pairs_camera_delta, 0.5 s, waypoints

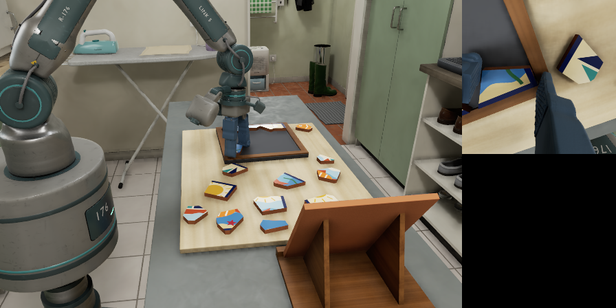R 1 -6 1049, -3 94 33, -49 27 -83, 65. Base. Camera 1355, -2 -90 -44

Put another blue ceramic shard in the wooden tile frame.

position x=+3 y=-20 z=-32 rotation rx=+0.0 ry=+2.1 rz=+1.0 grip=-9 | base forward=+0 left=+0 turn_left=+0.0
